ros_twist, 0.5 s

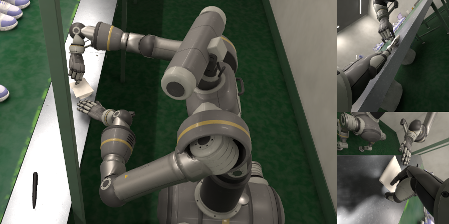R 665 -371 819, 30 14 -95, -41 91 1, 12, tips 13 22 105, 13 57 106, 5 37 62, -8 34 55, -18 33 50. L 557 -195 776, 33 -19 -93, -70 61 -37, 25, tips 47 -87 62, 22 -121 81, 3 -129 86, -15 -122 81, -33 -104 71. Camera 360 800 1910, -6 -69 -73, -99 -2 11

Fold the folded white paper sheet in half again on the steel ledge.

right_twist: {linear: {x: 0.000, y: 0.000, z: 0.000}, angular: {x: 0.00, y: 0.00, z: 0.00}}
right_gripper: {position: 0.014}
right_thumb: {thumb_x: 0.000, thumb_y: 0.000, thumb_z: 0.000}
right_index: {index_x: 0.000, index_y: 0.000, index_z: 0.000}
right_middle: {middle_x: 0.000, middle_y: 0.000, middle_z: 0.000}
right_ring: {ring_x: 0.000, ring_y: 0.000, ring_z: 0.000}
right_little: {little_x: 0.000, little_y: 0.000, little_z: 0.000}
left_twist: {linear: {x: 0.020, y: -0.080, z: 0.044}, angular: {x: 0.01, y: -0.13, z: 0.32}}
left_gripper: {position: 0.025}
left_thumb: {thumb_x: 0.000, thumb_y: 0.000, thumb_z: 0.000}
left_index: {index_x: 0.000, index_y: 0.000, index_z: 0.000}
left_middle: {middle_x: 0.000, middle_y: 0.000, middle_z: 0.000}
left_ring: {ring_x: 0.000, ring_y: 0.000, ring_z: 0.000}
left_little: {little_x: 0.000, little_y: 0.000, little_z: 0.000}
